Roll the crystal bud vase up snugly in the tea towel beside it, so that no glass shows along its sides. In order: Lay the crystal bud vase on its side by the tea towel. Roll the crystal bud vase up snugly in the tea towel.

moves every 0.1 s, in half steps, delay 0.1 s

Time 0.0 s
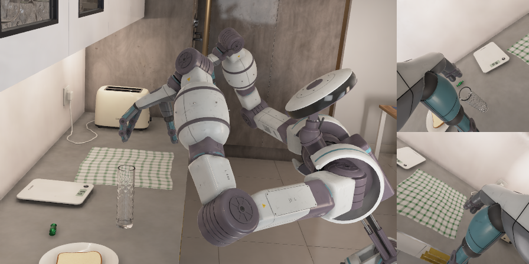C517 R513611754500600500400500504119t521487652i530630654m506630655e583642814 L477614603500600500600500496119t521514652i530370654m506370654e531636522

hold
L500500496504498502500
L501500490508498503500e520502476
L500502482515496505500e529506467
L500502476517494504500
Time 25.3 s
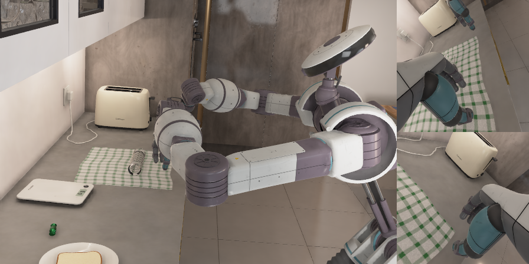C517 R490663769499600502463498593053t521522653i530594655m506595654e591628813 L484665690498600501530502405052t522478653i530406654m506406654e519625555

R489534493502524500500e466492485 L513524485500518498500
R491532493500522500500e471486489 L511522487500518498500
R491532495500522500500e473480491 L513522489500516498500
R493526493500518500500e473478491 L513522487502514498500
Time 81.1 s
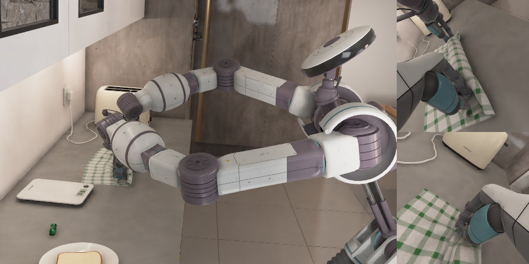C517 R443679760500600500506500600000t521558649i532568654m506567653e542594778 L444679688499600503507503400000t521451653i530431655m506433654e515633575

L499500492t500507500i499494499m500494500
L499498494t501507500i499492499m500494500
L500492496t501509500i499488499m500492500
L500486498t500508500i500490500m500492500
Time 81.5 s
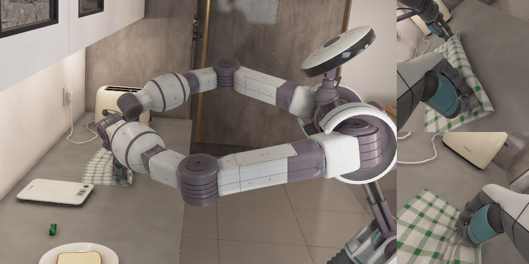C517 R443679760500600500506500600000t521558649i532568654m506567653e542594778 L443679686499600503507503400016t521460653i529423654m506424654e515633574

L500480500i501497501m500495500
L498478498e498482500
L498474498
L500474498i500501500
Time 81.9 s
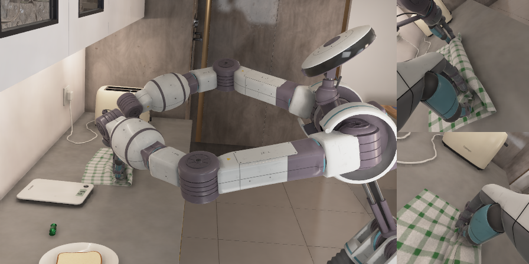C517 R443678760500600500506500600000t521558649i532568654m506567653e542593778 L443674685499600503507503400028t521466653i530417655m506418654e515631573

L502476500
L502474502500498500500
L504474502500494500500
L508476501500490500500
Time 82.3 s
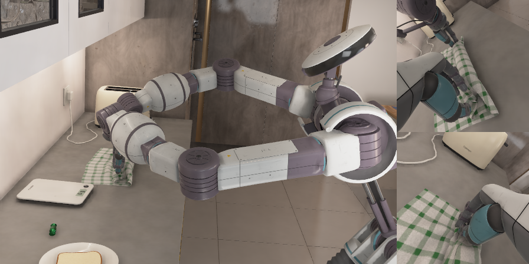C517 R443679760500600500506500600000t521558649i532568654m506567653e542593778 L444669686499600503508503400028t521466653i530417655m506418654e514628573

L510476499500488500500
L510478499500488500500
L508482501500488500500
L508484503500490500500e501484488
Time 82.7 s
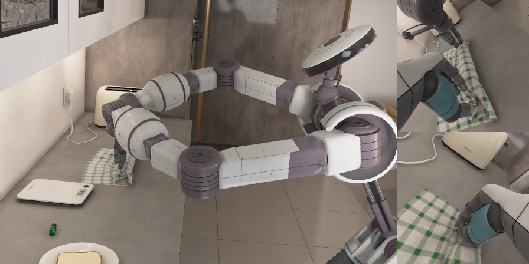C517 R443679760500600500506500600000t521558649i532568654m506567653e542593778 L445664685499600503516503401028t521466653i530417655m506418654e515626570

hold
L502496500
R500502500
L498500500500498500500
hold
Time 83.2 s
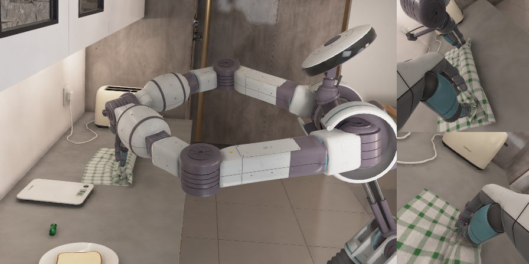C517 R443679760500600500506500600000t521558649i532568654m506567653e542593778 L446663686499600503519503402028t521466653i530417655m506418654e515624568

hold
hold
Lt518494500i501487501m500494502
Lt548472491i503455496m500474507
Lt561449473i505426481m500437500
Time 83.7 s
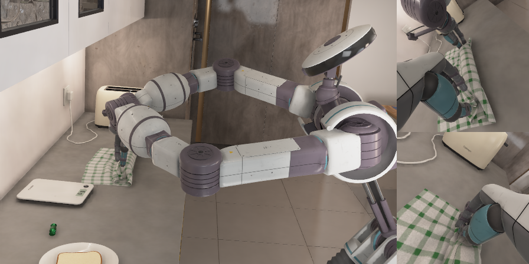C517 R443679760500600500506500600000t521558649i532568654m506567653e542593778 L446663686499600503520503402030t526465653i530414655m506416655e515624568

Lt543433454i506430471m501408474
Lt503431447i505455471m501427466
Lt490457463i502480483m501462473
L500500498t484480485i501491491m500488487
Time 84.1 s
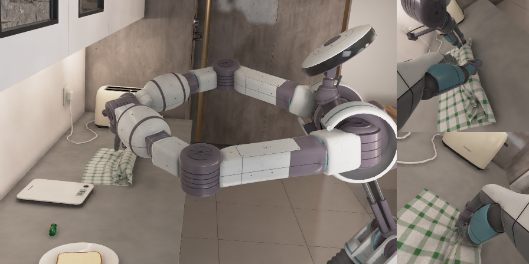C517 R443679760500600500506500600000t521558649i532568654m506567653e542593778 L446663686499600503520503402045t590393607i537332629m506323638e515624568

Lt491495499i500496496
Lt494497500m500498498
Lt497499500i500499498
L506502503502496500500i500499498
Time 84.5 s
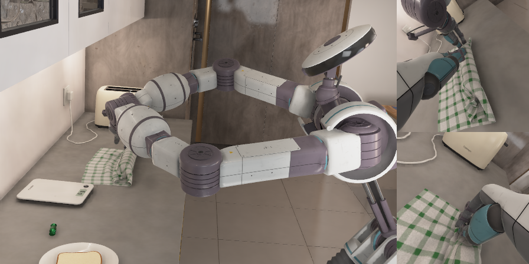C517 R443679760500600500506500600000t521558649i532568654m506567653e542593778 L446663686499600503520503402036t573373592i537322620m506311625e515624568

L515506505504490502500i500500499
L521508506504486504500
L525508508506484503500i500501501
L527510509508482503500
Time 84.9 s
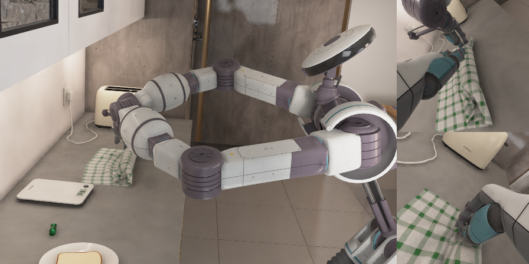C517 R443679760500600500506500600000t521558649i532568654m506567653e542593778 L449664686497600505526505404036t572372592i537322619m506310626e516625565

L527512509508480503500
L529512513508478503500e509504471
L532512515508476503500
L534514519509474505500
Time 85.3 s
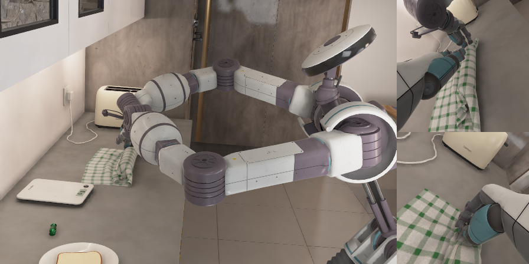C517 R443679760500600500506500600000t521558649i532568654m506567653e542593778 L454666689494599509540511409036t572372592i537323619m506310626e518627559

L532514521511474505500
L532514521511474505500
L532516521509472505500
L531514525509472507500
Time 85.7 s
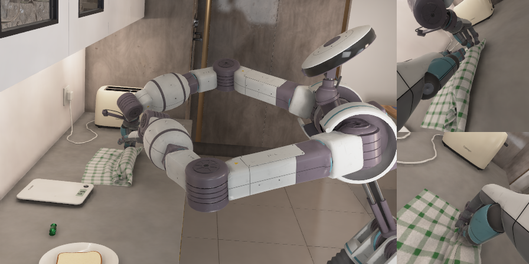C517 R443679760500600500506500600000t521558649i532568654m506567653e542594778 L461668693489598515556518419036t572372592i537323619m506310626e520630556

L529514529511472507500
L527514529511470505500
L525512530511470505500e503542528
L523512530509470507500e503540532
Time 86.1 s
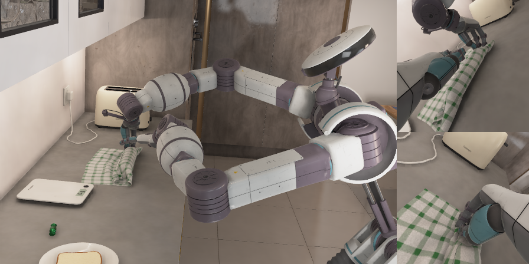C517 R443679760500600500506500600000t521558649i532568654m506567653e542594778 L466671698482597519570526434036t572372592i537323619m506310626e521639558

L523514532509472507500e502544540
L521514532509472507500e502548544
L517514532509472507500e503546550
L513514533509470505500e503542554
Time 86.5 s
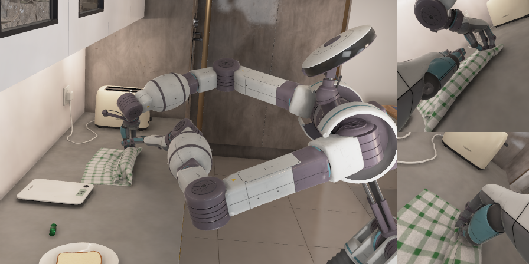C517 R443679760500600500506500600000t521558649i532568654m506567653e542594778 L471673704474594522581533452036t572372592i537323619m506310626e521648566

L512516535509472505500e502540558
L510518535507472505500e502538560
L507520533507474505500
L505518532507476505500
